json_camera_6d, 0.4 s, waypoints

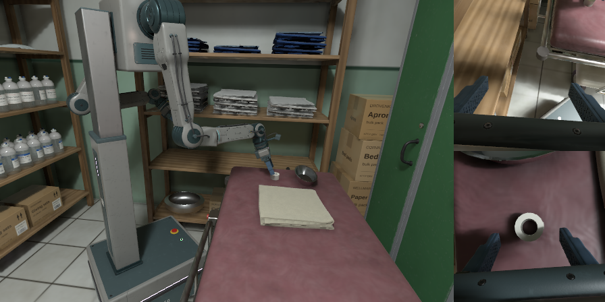R 221 87 1212, 40 88 25, -12 33 -94, 80. L -259 -163 1405, 71 67 22, -1 33 -94, 110. Camera 1199, 2 -94 -33
{"right": {"position": [0.221, 0.087, 1.212], "rotation": [0.906, -0.348, -0.239, -0.122, 0.326, -0.937], "gripper": 0.080}, "left": {"position": [-0.259, -0.163, 1.405], "rotation": [0.702, -0.669, -0.243, -0.015, 0.327, -0.945], "gripper": 0.110}}

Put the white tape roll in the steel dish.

{"right": {"position": [0.235, 0.105, 1.217], "rotation": [0.906, -0.348, -0.240, -0.122, 0.327, -0.937], "gripper": 0.080}, "left": {"position": [-0.259, -0.163, 1.405], "rotation": [0.702, -0.670, -0.243, -0.015, 0.327, -0.945], "gripper": 0.110}}
